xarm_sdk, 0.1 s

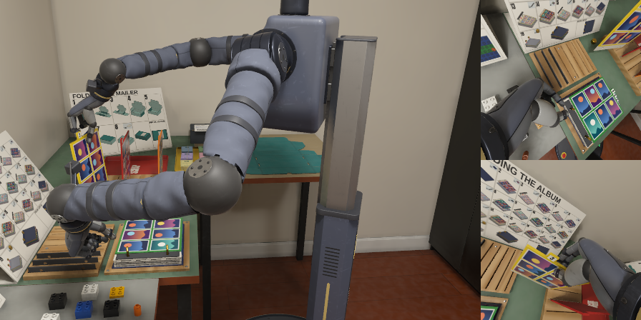R 622 131 262, -5 1 -100, 98 21 -5, 0, tips 15 38 124, 24 53 125, 6 54 125, -10 43 56, -22 42 51. L 389 369 115, -31 -73 -61, -84 -9 54, 1, tips 15 -35 124, 16 -58 126, 6 -43 74, -10 -40 66, -21 -39 60. Base. Camera -174 1056 631, 30 -89 -35, -94 -33 2
right.set_servo_cartesian([622.5, 130.5, 262.3, -177.2, -1.4, 102.2])
right.set_gripper_position(1)
right.move_thumb(15.1, 38.1, 123.6)
right.move_index(24.2, 53.0, 125.2)
right.move_middle(6.3, 53.6, 124.9)
right.move_ring(-10.0, 43.1, 55.8)
right.move_little(-21.8, 41.5, 51.3)
left.set_servo_cartesian([388.7, 368.7, 115.3, 138.4, -35.9, -56.0])
left.set_gripper_position(6)
left.move_thumb(14.8, -35.2, 124.2)
left.move_index(15.7, -58.5, 125.5)
left.move_middle(6.2, -43.3, 73.9)
left.move_ring(-9.7, -40.1, 66.3)
left.move_little(-21.2, -39.5, 59.8)
base.move(0.0, 0.0, 0.0)

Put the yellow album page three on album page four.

right.set_servo_cartesian([599.7, 133.2, 260.3, -170.0, -2.7, 88.9])
right.set_gripper_position(0)
right.move_thumb(17.1, 51.2, 118.6)
right.move_index(22.3, 45.8, 122.4)
right.move_middle(5.4, 47.0, 121.8)
right.move_ring(-10.3, 42.6, 55.9)
right.move_little(-21.2, 41.1, 51.8)
left.set_servo_cartesian([403.1, 373.8, 120.6, 150.5, -35.8, -76.2])
left.set_gripper_position(4)
left.move_thumb(14.9, -35.3, 124.9)
left.move_index(15.6, -59.2, 125.7)
left.move_middle(6.2, -43.3, 74.0)
left.move_little(-21.0, -39.5, 60.1)
base.move(0.0, 0.1, 0.0)
